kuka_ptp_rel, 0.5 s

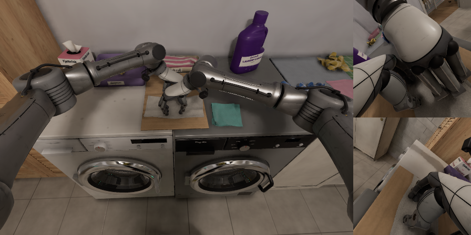R joints 63 36 -63 96 84 -58 -22, 628 13 23, 0 0 -100, 4 100 0, 41, tips 14 22 134, 25 79 135, 7 79 135, -11 80 131. L joints 72 30 -66 70 103 -61 -47, 712 6 23, 0 0 -100, 4 100 0, 41, tips 14 -22 134, 25 -79 135, 6 -79 135, -11 -80 131. Torso joints 708. Base. Head 0 49. Camera 134 0 554, 66 0 -76, 0 -100 0

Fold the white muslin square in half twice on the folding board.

R: PTP_REL {A1 0.03, A2 -0.15, A3 0.04, A4 -0.40, A5 0.20, A6 -0.06, A7 -0.28}
R: GRIP(41.7)
R: SET_index({index_x 0.5, index_y 1.2, index_z 0.3})
R: SET_middle({middle_x -0.5, middle_y 1.1, middle_z 0.3})
L: PTP_REL {A1 -0.22, A2 -0.54, A3 0.12, A4 -1.12, A5 0.04, A6 -0.14, A7 -0.79}
L: GRIP(41.6)
L: SET_index({index_x 0.1, index_y -1.1, index_z 0.8})
L: SET_middle({middle_x 0.0, middle_y -1.1, middle_z 0.9})
